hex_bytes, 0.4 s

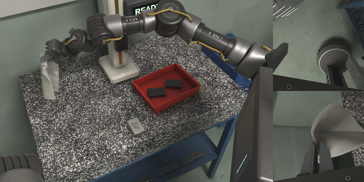R -362 639 788, -83 53 17, 56 76 34, 6. L -249 673 171, 0 100 0, 32 0 95, 110. Camera 940, -1 72 69, 100 1 0

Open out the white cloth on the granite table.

800800800800800800F63800800800800800800000
